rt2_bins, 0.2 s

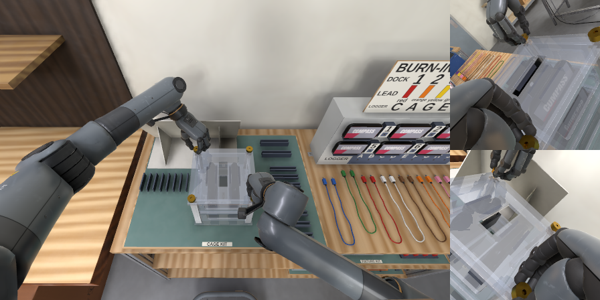R 406 -93 228, 1 1 -100, 99 14 1, 16, tips 17 30 123, 25 61 125, 6 62 125, -13 55 121. L 599 99 229, 0 0 -100, 45 89 0, 15, tips 18 -28 123, 25 -59 125, 6 -62 124, -13 -54 121. Base. Head -1 52. Camera 124 -1 817, 62 -1 -78, -1 -100 0

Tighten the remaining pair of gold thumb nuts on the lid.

0 128 128 128 128 128 70 252 128 128 128 128 128 128 128 128 128 128 128 128 128 128 128 128 128 107 252 128 135 130 129 123 130 128 126 129 128 128 128 128 128 128 128 128
